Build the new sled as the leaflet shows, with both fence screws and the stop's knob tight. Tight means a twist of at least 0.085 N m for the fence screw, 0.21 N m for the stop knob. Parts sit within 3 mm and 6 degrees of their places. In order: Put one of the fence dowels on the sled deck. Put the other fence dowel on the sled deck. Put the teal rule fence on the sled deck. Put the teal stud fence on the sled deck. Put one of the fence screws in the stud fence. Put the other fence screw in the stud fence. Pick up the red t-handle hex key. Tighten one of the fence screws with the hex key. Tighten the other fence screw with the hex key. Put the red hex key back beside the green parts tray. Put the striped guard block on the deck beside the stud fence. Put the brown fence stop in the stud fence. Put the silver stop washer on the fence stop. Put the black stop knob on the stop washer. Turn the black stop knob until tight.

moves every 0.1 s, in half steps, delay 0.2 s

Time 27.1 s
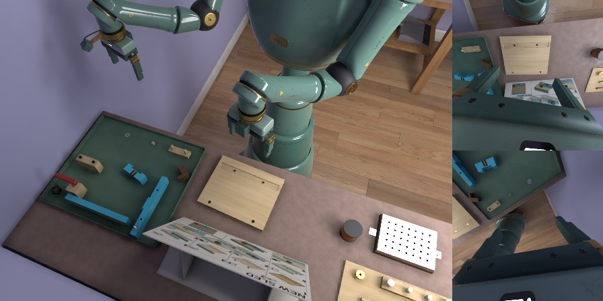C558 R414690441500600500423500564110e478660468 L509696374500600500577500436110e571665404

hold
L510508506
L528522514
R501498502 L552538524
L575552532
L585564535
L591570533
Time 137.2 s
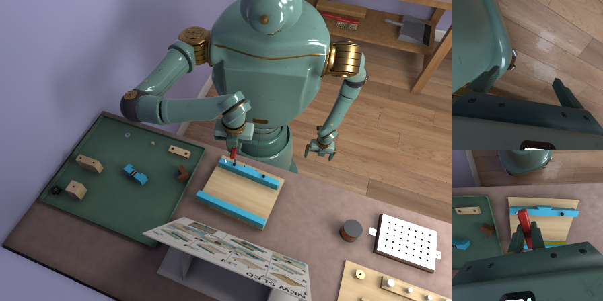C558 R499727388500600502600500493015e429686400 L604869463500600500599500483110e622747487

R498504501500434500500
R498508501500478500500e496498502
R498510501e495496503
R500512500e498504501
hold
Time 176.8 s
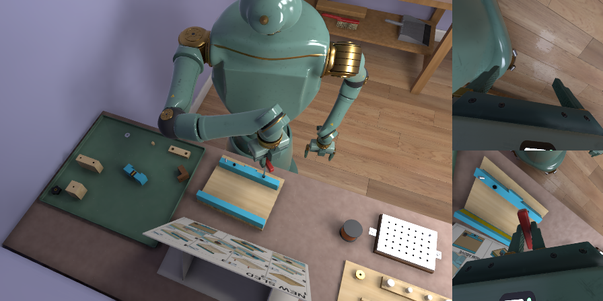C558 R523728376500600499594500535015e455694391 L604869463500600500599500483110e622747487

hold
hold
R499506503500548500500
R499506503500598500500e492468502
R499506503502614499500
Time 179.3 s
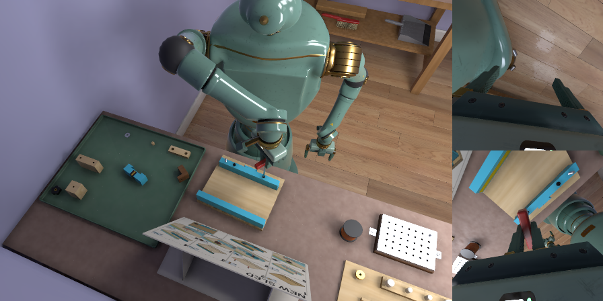C558 R523729376500600500455500589015e465643405 L604868463500600500599500483110e622747487

R502496499
R503492501
R501490502501494497500
R501494502501452497500
R498498501500406500500
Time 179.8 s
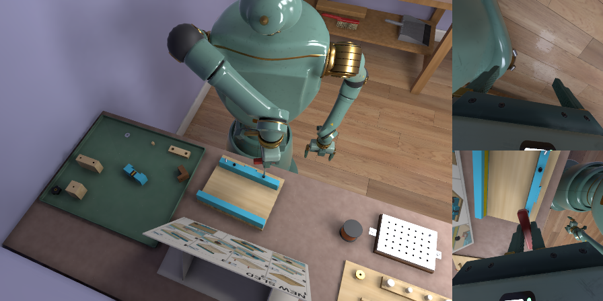C558 R524727376500600500492500600015e470637409 L604869463500600500599500483110e622747487

R498500501500388500500
R498502501500386500500
R498500501500386500500e471544472
R498500501500386500500
R498500501500384500500
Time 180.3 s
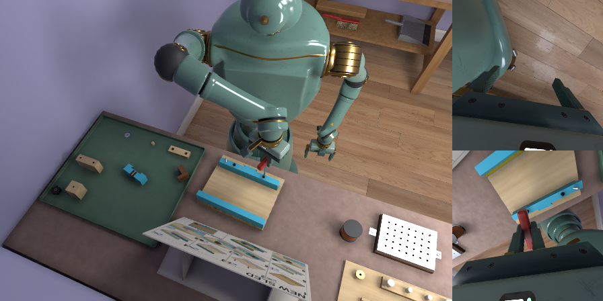C558 R523727376500600500417500555015e461646403 L604869463500600500599500483110e622747487

R498500501500384500500
R498500501500386500500
R500500500500386500500
R500500500500384500500
R500500500498386501500
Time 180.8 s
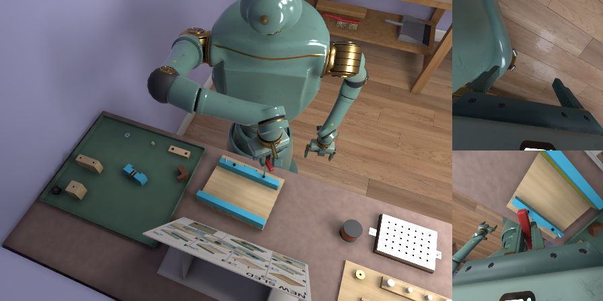C558 R523727376500600501420501441015e454663396 L604869463500600500599500483110e622747487

R498502501498386501500
R498502501500384500500
R500500500500384500500
R500500500500386500500
R503500501500386500500
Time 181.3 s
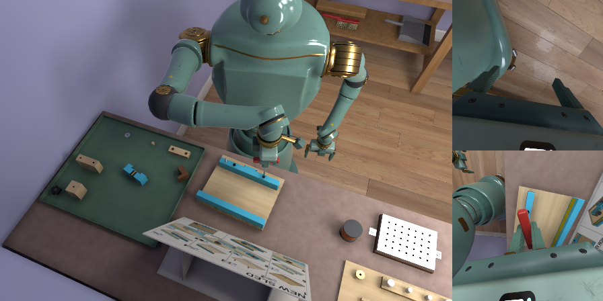C558 R523727376500600500507500400015e453673393 L604869463500600500599500483110e622747487

R503500501498384501500
R502500499498384501500
R502498499500386500500
R502498499500386500500e512550498
R502500499500386500500e511542499
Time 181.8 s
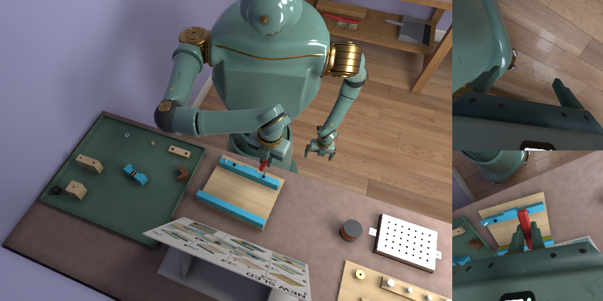C558 R524727376500600500596500472015e455688391 L604869463500600500599500483110e622747487

R502500499500384500500e507520501
R503500501500392500500e503506501
R501506502499434498500
R500510500
R500510500500498500500
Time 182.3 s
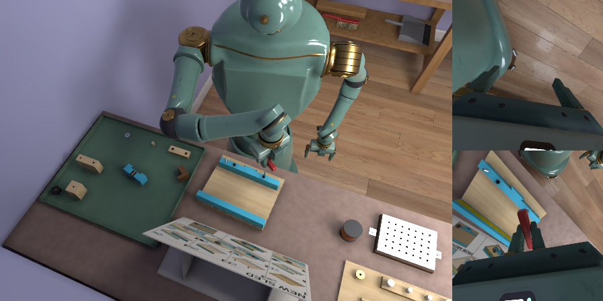C558 R524728376500600500580500560015e456694391 L604869463500600500599500483110e622747487

R501514497498510501500
R499514498500550500500
R497514499500586500500
R498514501500564500500
R500514500501526502500
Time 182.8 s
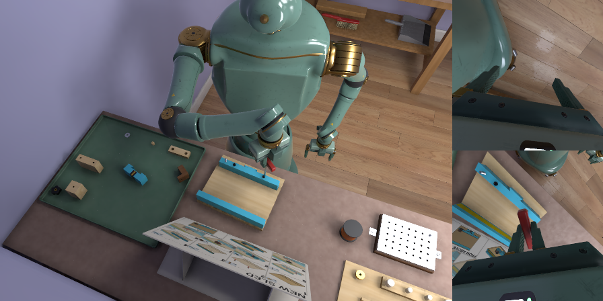C558 R524728376501600499594499534015e455691391 L604869463500600500599500483110e622747487

R500514500
hold
R498514501502508499500
R498514501502546499500
R498516501501588502500
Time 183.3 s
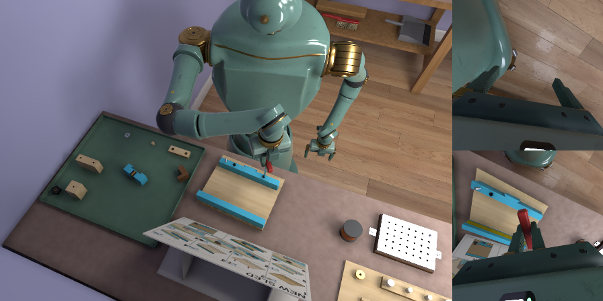C558 R524728376500600499597500523015e455689391 L604869463500600500599500483110e622747487

R498516501503606501500e496468502
R498516501503610501500e495472503
R499516503503610501500e497466504
R497516504502608499500
R498516505504608498500
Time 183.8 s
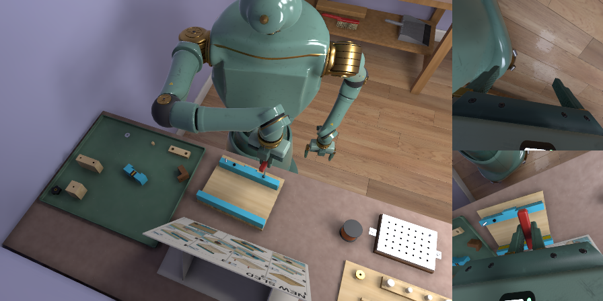C558 R523728375499600498576499435015e453678392 L604869463500600500599500483110e622747487

R500516504504610498500
R502516504504610498500
R502516504504610498500
R502514504504610498500
R502514504504610498500
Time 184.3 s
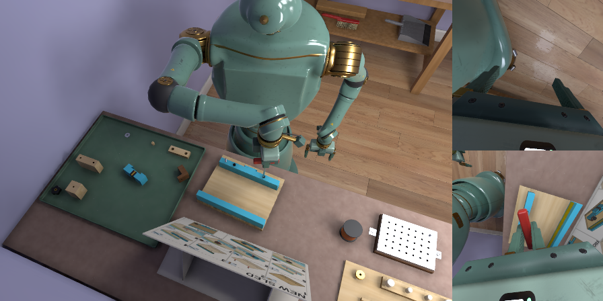C558 R523728376499600499494499400015e454667394 L604869463500600500599500483110e622747487

R504514503502608499500
R504514503501608497500
R503514501501610497500
R503516501503610496500
R503516501501610497500
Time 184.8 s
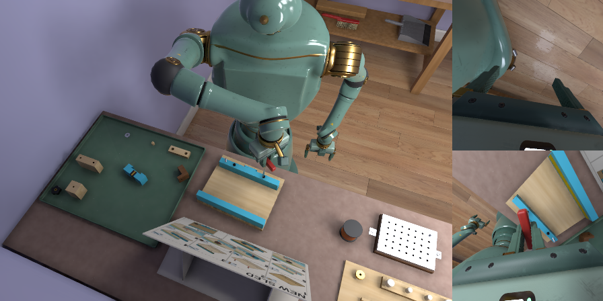C558 R523728376499600500407499463015e459652400 L604869463500600500599500483110e622747487

R503516501501610497500
R504516500501610497500e512484509
R504514500499610498500e507498501
R503514501499608498500
R500514500500608496500
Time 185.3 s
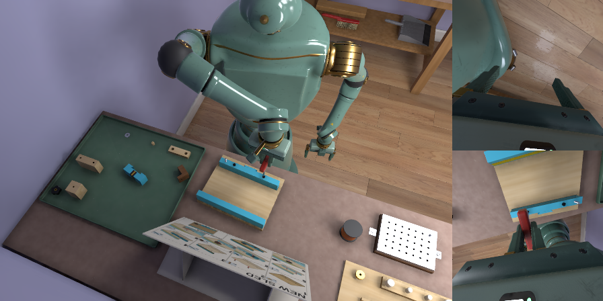C558 R524728376499600500420499560015e464645404 L604869463500600500599500483110e622747487

R501514502499610498500
R501514502500602500500
R500512500500564500500
R500508500
R500504500501506497500
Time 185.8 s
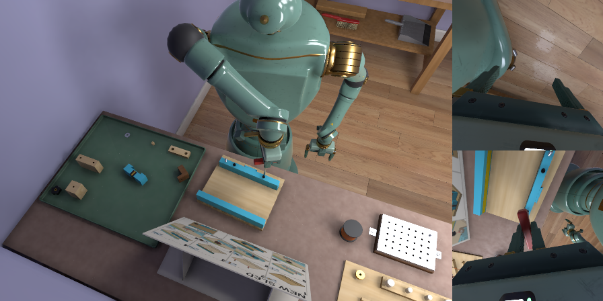C558 R524728376500600500495500600015e471637410 L604869463500600500599500483110e622747487

R500500500501496497500
R500498500500454500500
R499498503500408500500
R498500501500388500500e463536470
R500500500500386500500
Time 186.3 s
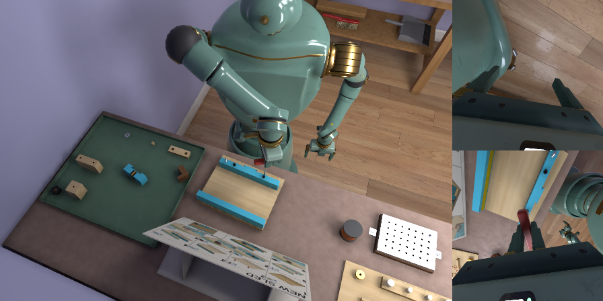C558 R524728376500600500461500592015e467640407 L605869463500600500599500483110e622747487

R501500502500386500500
R498500501500386500500
R496500500500386500500
R496500502500384500500
R498502501500384500500
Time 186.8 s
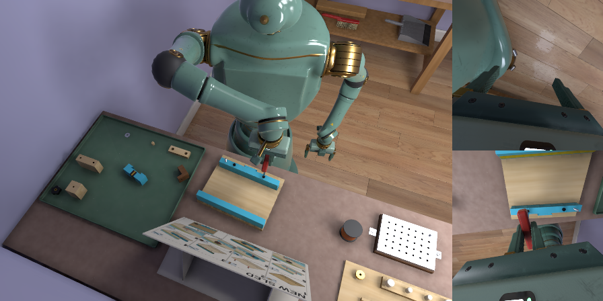C558 R523728376500600500401500517015e459650401 L604868463500600500599500483110e622747487

R500502500500386500500
R500500500500386500500
R497498499498384501500
R497498499498386501500
R500500500500386500500
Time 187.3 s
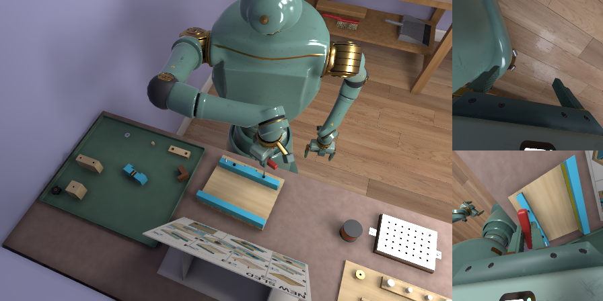C558 R523728376500600500451500413015e453667394 L604869463500600500599500483110e622747487

R502500499500384500500
R502500499498384501500
R502500499498386501500
R502500499500386500500
R500500500500384500500
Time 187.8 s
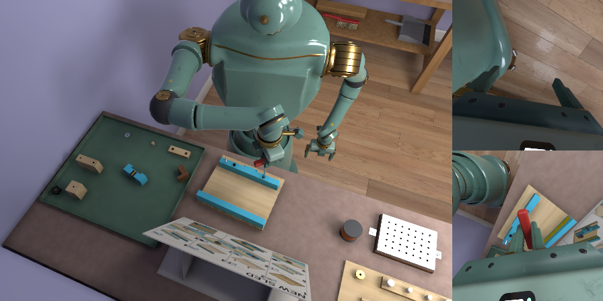C558 R523727376500600500547500412015e453677392 L604869463500600500599500483110e622747487

R500502500498384501500
R501500502498386501500
R504500503500386500500e515548499
R503500501500384500500e511534499
R502502499500392500500e504514500
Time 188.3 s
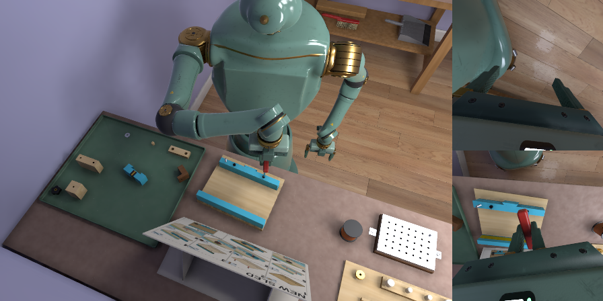C558 R523727376500600499600500502015e454690391 L604869463500600500599500483110e622747487

R501506502500434500500
R501508502e498500501
R501512502500498500500e497498499
R501514502500508500500
R500516500502550499500
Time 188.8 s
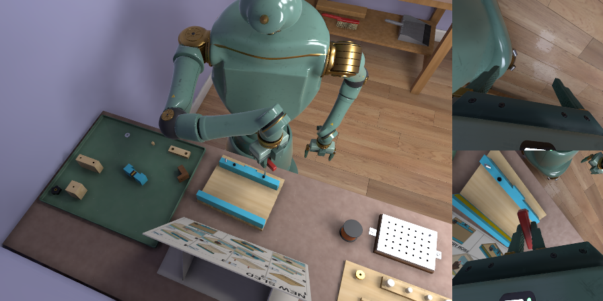C558 R524728376501600499579500561015e456694391 L604868463500600500599500483110e622747487

R499516498502588499500
R499516498503566501500
R500514500503524501500
hold
hold
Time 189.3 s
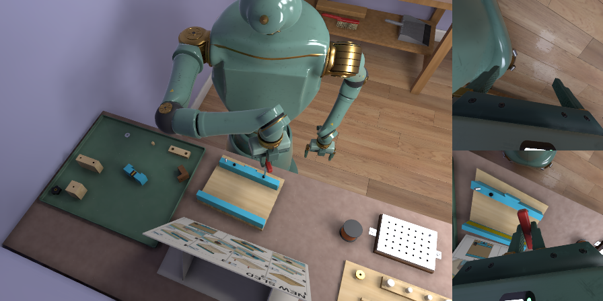C558 R524728376500600499598500522015e454688391 L604869463500600500599500483110e622747487

R498508501
R498502501
R500500500
hold
hold
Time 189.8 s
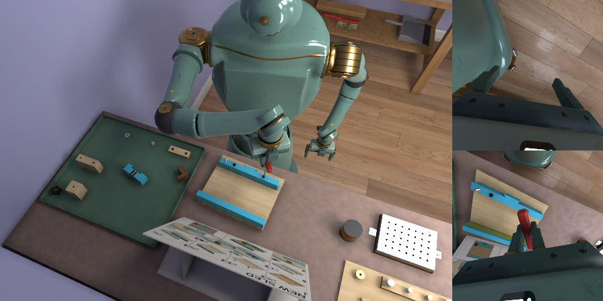C558 R524728375501600500598500522015e454688391 L604869463500600500599500483110e622747487

R497496504
R496492505500502500500
R497498504
R499506503500504500500
R500508500500524500500
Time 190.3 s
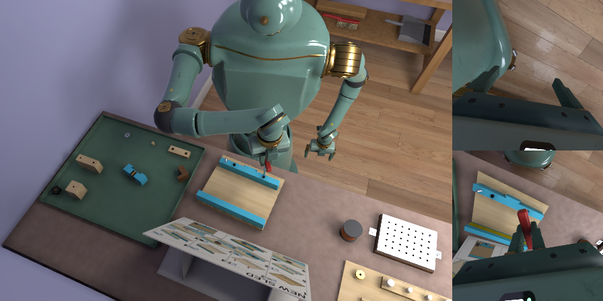C558 R523727376500600500598500521015e454687391 L604868463500600500599500483110e622747487

R497504499500546500500e496490502
R498504501498556501500
R500504500499558503500
R500504500501558502500
R499504503500558500500
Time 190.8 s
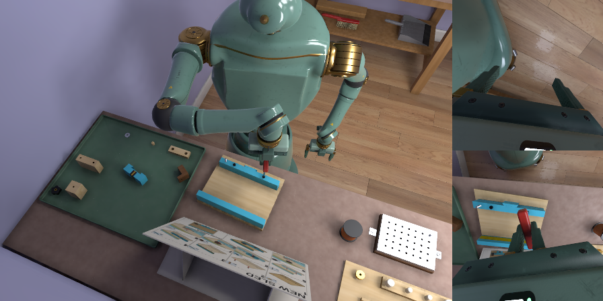C558 R523728376500600499598500481015e453683391 L604869463500600500599500483110e622747487

R497504504500558500500
R495504503501558502500
R496504500503558501500
R498504501503558501500
R499502503501558502500
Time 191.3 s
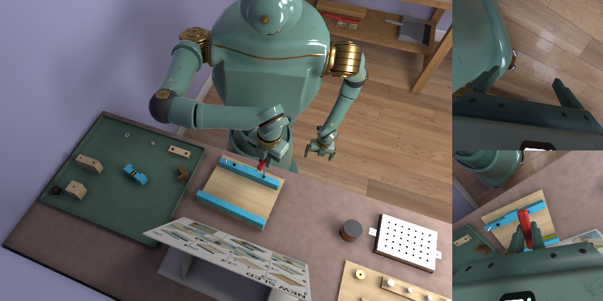C558 R523728376500600499577500436015e452677392 L604869463500600500599500483110e622747487

R499500503501552502500e502482504
R499498503501532502500
hold
hold
R498500501500548500500
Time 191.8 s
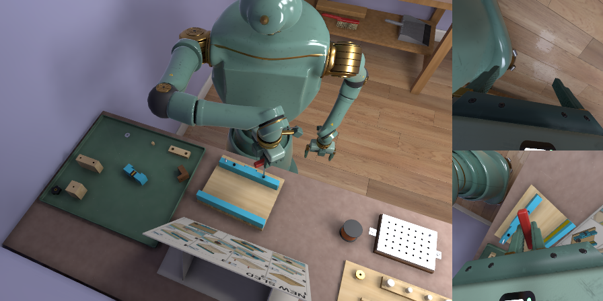C558 R523729376500600500544500410015e453672393 L604869463500600500599500483110e622747487

R498500501500598500500
R498500501500614500500
R499498503501616502500
R499498503501616502500
R499498503501616502500
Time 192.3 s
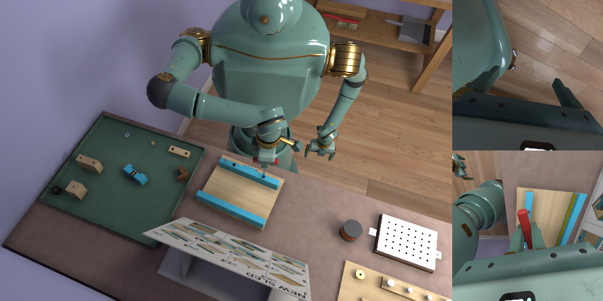C558 R523729376501600500465501406015e454661396 L604869463500600500599500483110e622747487

R498498501501616502500
R498498501501614502500
R500498500499614503500
R500496500499616503500e530460522
R500496500501616502500e516480512
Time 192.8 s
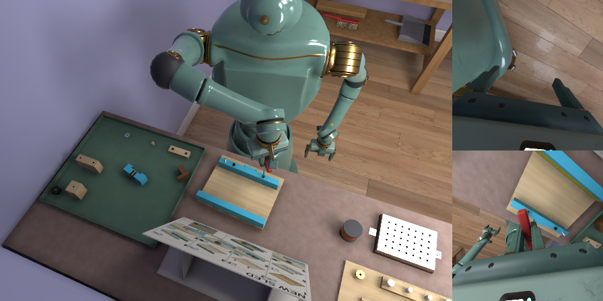C558 R523729376501600501400501490015e460648402 L604869463500600500599500483110e622747487

R499498498498614501500e507492505
R500498500498616501500e515484510
R499498503502476499500e499502498
hold
hold
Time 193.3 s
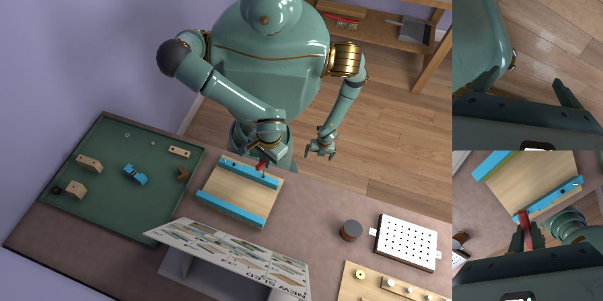C558 R523729376500600500416500554015e462645404 L605869463500600500599500483110e622747487

R501500502
hold
R501500502500502500500
R501500502502516499500e497502499
R501500502502532499500e498506496
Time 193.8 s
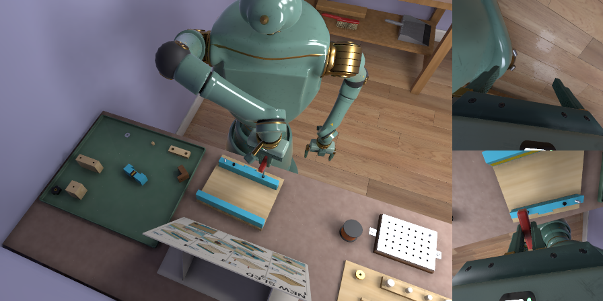C558 R523729376500600501411500545015e462645403 L604869463500600500599500483110e622747487

R501502502502538499500
R499502503500534500500
R500500504500520500500
hold
R501500502
